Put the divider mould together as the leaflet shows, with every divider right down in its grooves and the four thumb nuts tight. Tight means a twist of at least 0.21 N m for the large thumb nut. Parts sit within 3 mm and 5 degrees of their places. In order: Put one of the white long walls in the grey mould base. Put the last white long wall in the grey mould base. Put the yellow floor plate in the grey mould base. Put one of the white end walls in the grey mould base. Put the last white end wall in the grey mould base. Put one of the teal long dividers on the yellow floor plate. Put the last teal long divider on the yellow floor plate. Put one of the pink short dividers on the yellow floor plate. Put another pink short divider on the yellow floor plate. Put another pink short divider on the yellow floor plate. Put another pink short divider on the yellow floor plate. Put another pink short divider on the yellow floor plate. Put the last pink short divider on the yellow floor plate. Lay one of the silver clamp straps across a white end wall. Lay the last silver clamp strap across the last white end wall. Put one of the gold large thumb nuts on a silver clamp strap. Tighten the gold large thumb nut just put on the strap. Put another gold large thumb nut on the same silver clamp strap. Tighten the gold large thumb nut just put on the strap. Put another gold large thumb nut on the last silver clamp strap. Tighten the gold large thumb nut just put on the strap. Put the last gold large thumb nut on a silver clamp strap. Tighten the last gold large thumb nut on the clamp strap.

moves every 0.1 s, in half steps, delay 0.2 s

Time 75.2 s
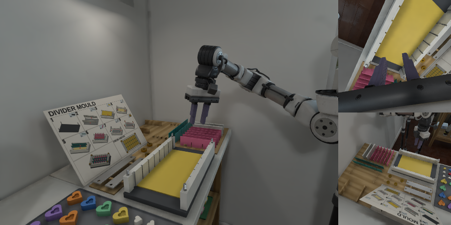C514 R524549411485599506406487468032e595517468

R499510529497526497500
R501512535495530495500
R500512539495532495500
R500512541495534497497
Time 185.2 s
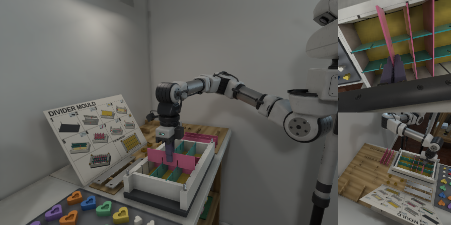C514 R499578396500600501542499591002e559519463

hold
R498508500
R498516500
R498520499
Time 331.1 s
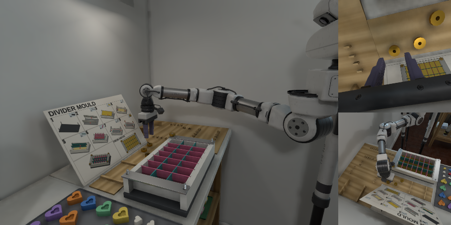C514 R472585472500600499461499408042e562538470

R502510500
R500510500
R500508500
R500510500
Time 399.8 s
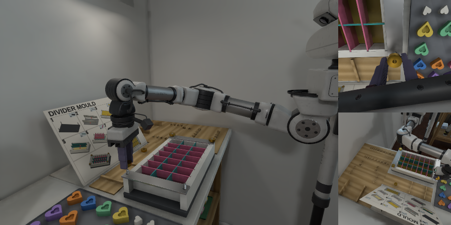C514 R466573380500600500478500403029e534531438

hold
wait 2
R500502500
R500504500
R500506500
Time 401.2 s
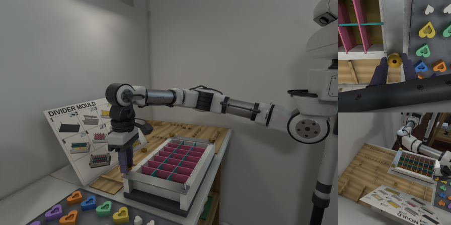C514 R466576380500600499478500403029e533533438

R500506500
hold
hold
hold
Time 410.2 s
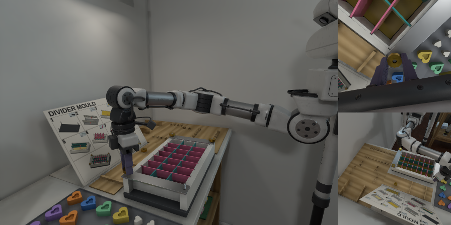C514 R466577380500600500547500412028e533534438

R500502500500592500500
R502500500500604500500
R502500500500608500500
R500500500500608500500
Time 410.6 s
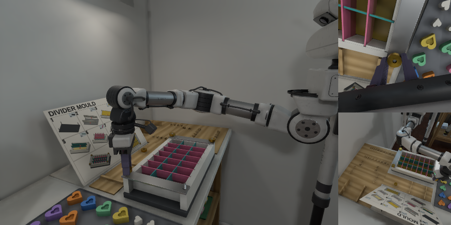C514 R466577380500600500488500401028e534533438

R500500500500608498500
R500500500498608500500
R500500500500608500500
R500500500500608500500e500498500
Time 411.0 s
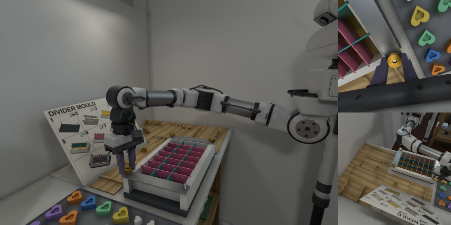C514 R466578380500600499423499437028e534531438

R500500500500610500500
R500500500500610500500
R500500500500608500500
R500500500500608500500
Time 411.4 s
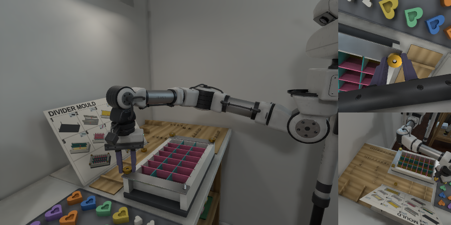C514 R465578380500600500400500509028e534530438

R500500500500608500500
R500500500500608500500
R500500500500608500500
R500500500500608500500
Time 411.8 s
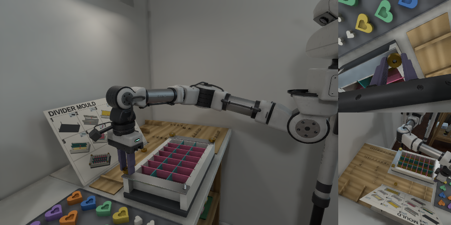C514 R465578380500600500435500576028e534528438

R500500498500608500500
R500500498500608500500
R500500498500608500500
R500500500500608500500
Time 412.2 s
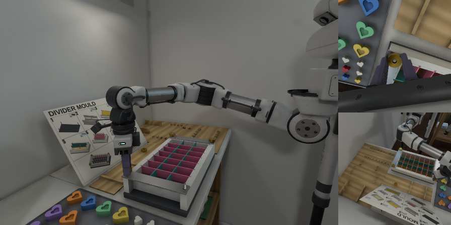C514 R465578380500600501515500599028e535525438

R502500500500610500500
R502500500500610500500
R502502500500608500500
R500502500500608500504
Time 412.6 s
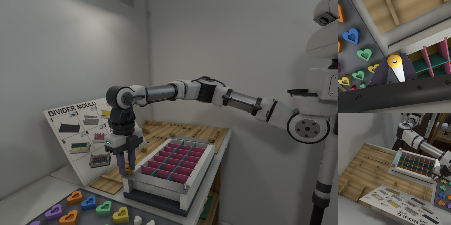C514 R466578380500600500574500567028e536521437

R500500502500608500500
R500500502500608500500e503488497
R500500502500602500500
R500500502500584500500
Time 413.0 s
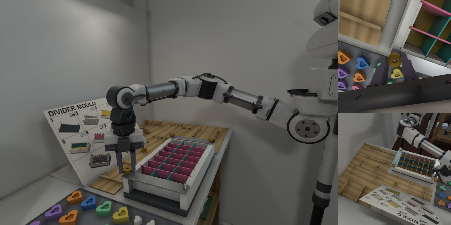C514 R466578380500600500600500497027e537518436

R500500502500562500515
R500500502500536500511
hold
hold
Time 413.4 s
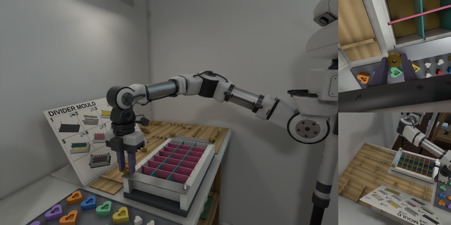C514 R466578380500600500588500452028e537516436

hold
hold
hold
hold
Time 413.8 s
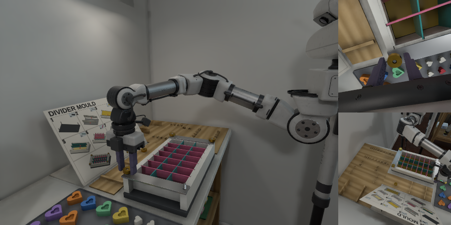C514 R466578380500600500587500452038e537516436

R500500500500478500500
R500500500500454500500
R500500500500428500500
R500500500502408500500
R500502500502396500500
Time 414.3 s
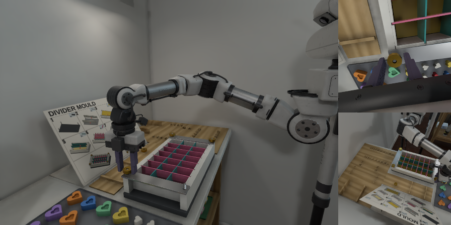C514 R466578380500600500599500487038e537517436

R502502500500392500500
R500500500500392500500
R500498500500392500500
R500500498500392500500
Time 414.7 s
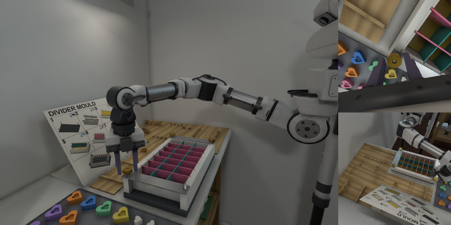C514 R466578380500600500586500551038e536521437

R500500498500392500500
R500502500500392500500
R500500502500392502500
R500500502500392500500
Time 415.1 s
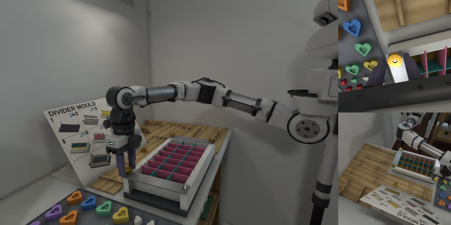C514 R465578380500600500526500597038e535524438

R500500500500392500500
R498500499500392500500
R500500500500392500500
R500500500500392500500
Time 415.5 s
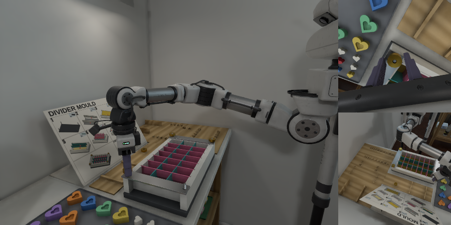C514 R465578380499600500451500587038e535527438

R500500500500392500500
R500500500500392500500
R500500500500392500500
R500500500500392500500
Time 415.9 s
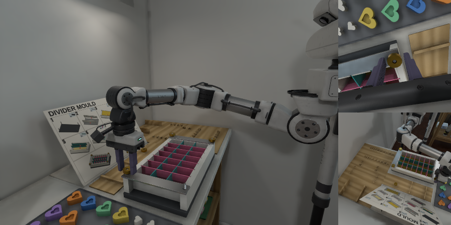C514 R465578380500600499404500529038e534529438

R498500500500390500500
R500500500500390500500
R500500500500392500500
R502500500500392500500
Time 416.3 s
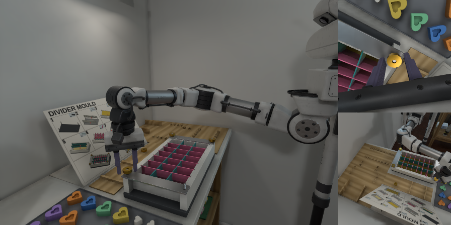C514 R465578380500600499412500453038e534531438

R500500500500392500500
R500500500500392502500
R500500500500392500500
R502500500500394500500
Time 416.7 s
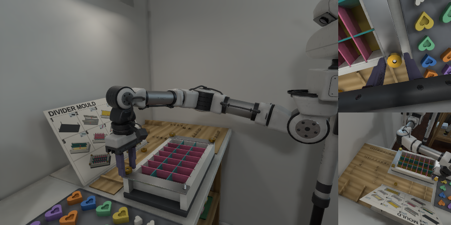C514 R466578380500600499469499405038e534533438

R500500500500398500500
R500500500500414500500
R500500500500438500500
R500500500500466500500
